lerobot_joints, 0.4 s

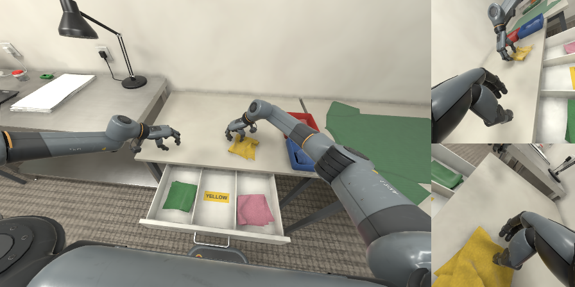R joints 60 27 -57 43 -89 60 121, 652 -45 843, -2 -14 -99, 28 95 -14, 39, tips 17 19 124, 26 75 125, 6 75 125, -13 40 67. L joints 61 91 -97 105 -18 17 92, 530 254 903, 11 -14 -98, -64 75 -17, 36, tips 16 -20 124, 26 -73 125, 6 -73 124, -13 -40 66. Torso joints 673. Base. Head 6 50. Camera 127 8 1424, 64 7 -77, 10 -99 0
{"right_j1.pos": 59.9, "right_j2.pos": 27.3, "right_j3.pos": -56.8, "right_j4.pos": 43.3, "right_j5.pos": -88.8, "right_j6.pos": 59.8, "right_j7.pos": 120.8, "right_grip.pos": 41, "right_thumb_x.pos": 16.8, "right_thumb_y.pos": 19.3, "right_thumb_z.pos": 123.9, "right_index_x.pos": 26.1, "right_index_y.pos": 74.8, "right_index_z.pos": 124.7, "right_middle_x.pos": 5.6, "right_middle_y.pos": 74.6, "right_middle_z.pos": 124.6, "right_ring_x.pos": -13.1, "right_ring_y.pos": 40.1, "right_ring_z.pos": 66.5, "left_j1.pos": 61.1, "left_j2.pos": 90.5, "left_j3.pos": -97.2, "left_j4.pos": 105.0, "left_j5.pos": -17.8, "left_j6.pos": 17.1, "left_j7.pos": 91.7, "left_grip.pos": 38, "left_thumb_x.pos": 16.4, "left_thumb_y.pos": -20.2, "left_thumb_z.pos": 123.6, "left_index_x.pos": 25.9, "left_index_y.pos": -72.8, "left_index_z.pos": 124.7, "left_middle_x.pos": 5.6, "left_middle_y.pos": -73.0, "left_middle_z.pos": 124.5, "left_ring_x.pos": -13.1, "left_ring_y.pos": -40.1, "left_ring_z.pos": 66.4, "t1.pos": 673.2, "forward.pos": 0.0, "left.pos": 0.0, "turn_left.pos": 0.0, "pan.pos": 5.9, "tilt.pos": 50.1}

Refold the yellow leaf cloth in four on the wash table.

{"right_j1.pos": 59.5, "right_j2.pos": 27.4, "right_j3.pos": -56.8, "right_j4.pos": 43.4, "right_j5.pos": -88.7, "right_j6.pos": 59.5, "right_j7.pos": 120.5, "right_grip.pos": 45, "right_thumb_x.pos": 16.8, "right_thumb_y.pos": 16.5, "right_thumb_z.pos": 123.8, "right_index_x.pos": 25.8, "right_index_y.pos": 76.8, "right_index_z.pos": 124.6, "right_middle_x.pos": 5.6, "right_middle_y.pos": 76.3, "right_middle_z.pos": 124.6, "right_ring_x.pos": -13.2, "right_ring_y.pos": 40.2, "right_ring_z.pos": 66.1, "left_j1.pos": 61.1, "left_j2.pos": 90.5, "left_j3.pos": -97.2, "left_j4.pos": 105.0, "left_j5.pos": -17.8, "left_j6.pos": 17.1, "left_j7.pos": 91.7, "left_grip.pos": 37, "left_thumb_x.pos": 16.5, "left_thumb_y.pos": -19.9, "left_thumb_z.pos": 123.6, "left_index_x.pos": 25.7, "left_index_y.pos": -72.0, "left_index_z.pos": 124.6, "left_middle_x.pos": 5.6, "left_middle_y.pos": -72.4, "left_middle_z.pos": 124.4, "left_ring_x.pos": -13.3, "left_ring_y.pos": -40.0, "left_ring_z.pos": 66.5, "t1.pos": 673.2, "forward.pos": -0.1, "left.pos": 0.0, "turn_left.pos": 0.0, "pan.pos": 6.0, "tilt.pos": 50.1}
